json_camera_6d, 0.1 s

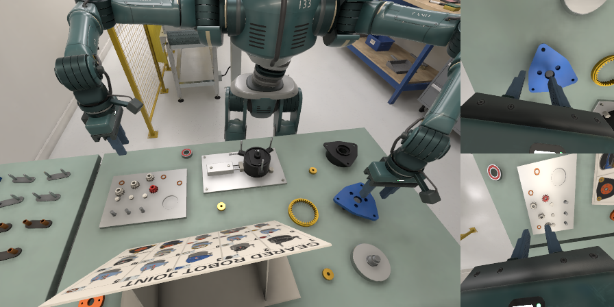R -292 -21 568, 1 65 76, 17 74 -65, 30. L 411 114 598, 2 64 76, -100 -2 4, 46. Base. Camera 605, -1 -65 -76
{"right": {"position": [-0.292, -0.021, 0.568], "rotation": [0.985, -0.139, 0.107, 0.175, 0.743, -0.646], "gripper": 0.030}, "left": {"position": [0.411, 0.114, 0.598], "rotation": [-0.044, 0.765, -0.643, -0.999, -0.022, 0.043], "gripper": 0.046}, "base": [0.000, 0.000, 0.000]}

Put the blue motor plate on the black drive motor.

{"right": {"position": [-0.292, -0.022, 0.567], "rotation": [0.985, -0.139, 0.106, 0.174, 0.743, -0.646], "gripper": 0.030}, "left": {"position": [0.411, 0.115, 0.599], "rotation": [-0.044, 0.758, -0.650, -0.999, -0.022, 0.042], "gripper": 0.046}, "base": [0.000, 0.000, 0.000]}
